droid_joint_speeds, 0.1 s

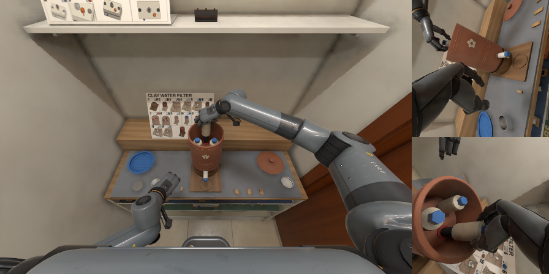R joints 58 42 -59 91 84 -48 -59, 638 0 377, 43 9 -90, -19 98 1, 39, tips 17 18 123, 26 73 125, 6 73 124, -14 43 56. L joints -17 55 -52 130 -34 -52 41, 365 165 252, 34 30 -89, -81 58 -11, 20, tips 17 -21 124, 26 -72 125, 6 -44 74, -13 -40 66. Torso joints 926. Base. Head 0 50. Camera 128 0 876, 64 0 -77, 0 -100 0

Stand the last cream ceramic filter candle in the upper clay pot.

[-0.02, -0.01, -0.01, -0.01, -0.01, 0.01, -0.01, 0.75, 0.000, 0.000, 0.000, 0.000, 0.000, 0.000, 0.000, 0.000, 0.000, 0.000, 0.000, 0.000, 0.00, 0.00, 0.00, 0.00, 0.00, 0.00, 0.00, 0.79, 0.000, 0.000, 0.000, 0.000, 0.000, 0.000, 0.000, 0.000, 0.000, 0.000, 0.000, 0.000, 0.000, 0.000, 0.000, 0.00, 0.00, 0.00]
